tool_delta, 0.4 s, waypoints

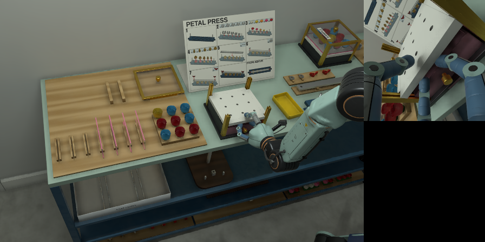R 315 953 841, -29 32 90, 10 95 -30, 35, tips 0 -25 147, 22 13 147, -22 13 146. Base. Camera 1030, 5 75 66, 100 -7 0

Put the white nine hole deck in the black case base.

R500501497498500500499t500500500i500500500m500499500 B500500500
